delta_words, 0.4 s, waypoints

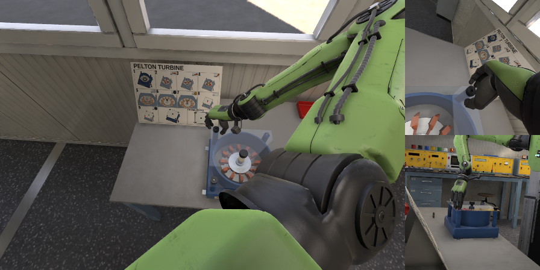R 56 578 401, 0 100 1, -80 0 60, 40, tips 15 20 124, 24 74 126, 6 74 126, -10 40 66. Base. Head -37 57. Camera 751, 0 84 54, 100 0 0

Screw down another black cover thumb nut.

R down 3 ccw 20 tipleft 1 close 1t500499500i500500500m500500500r500500500 B500500500
